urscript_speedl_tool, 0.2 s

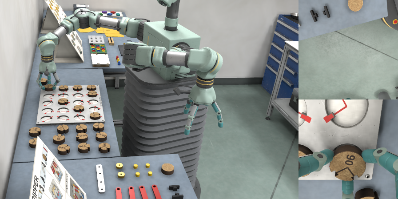R -475 900 1754, 0 100 0, -95 0 33, 45, tips 0 -31 146, 26 15 146, -26 14 146. L 231 672 1110, 0 100 0, -44 0 90, 142, tips 0 82 147, 71 -41 147, -71 -41 147. Base. Camera 932, 4 47 88, 100 -8 0

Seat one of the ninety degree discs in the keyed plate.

speedl(in_tool([-0.003, -0.001, 0.016, 0.00, 0.00, 0.00]), a=5) # right
rq_move(201) # right
set_thumb([0.000, 0.000, 0.000]) # right
set_index([0.000, 0.000, 0.000]) # right
set_middle([0.000, 0.000, 0.000]) # right
speedl(in_tool([0.000, 0.000, 0.000, 0.00, 0.00, 0.00]), a=5) # left
rq_move(0) # left
set_thumb([0.000, 0.000, 0.000]) # left
set_index([0.000, 0.000, 0.000]) # left
set_middle([0.000, 0.000, 0.000]) # left
set_base([0.000, 0.000, 0.00])
